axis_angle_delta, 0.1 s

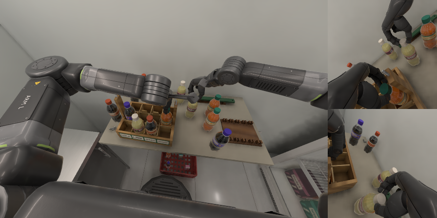R 502 -99 1090, 0 0 -100, 80 61 0, 26, tips 16 26 124, 23 67 125, 6 66 126, -10 40 66, -21 39 59. L 391 37 1101, 1 1 -100, -100 5 -1, 20, tips 16 -28 124, 24 -64 125, 6 -62 125, -10 -43 56, -22 -42 51. Head 7 50. Camera 70 9 1484, 64 8 -77, 12 -99 0

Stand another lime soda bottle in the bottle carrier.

right position: 0.0 -0.1 -0.4; rotation: 0.65 -0.72 -0.24 0.1; gripper: 1.8; thumb: -0.1 0.3 0.0; index: 0.0 -0.5 0.0; middle: 0.0 -0.3 0.0; ring: 0.0 0.0 -0.1; little: 0.0 0.0 0.0
left position: -0.1 0.0 -0.2; rotation: -0.70 -0.53 -0.48 0.1; thumb: -0.1 0.1 0.0; index: 0.0 -0.1 0.0; middle: 0.0 -0.1 0.0; ring: 0.0 0.1 0.0; little: 0.1 0.0 0.0
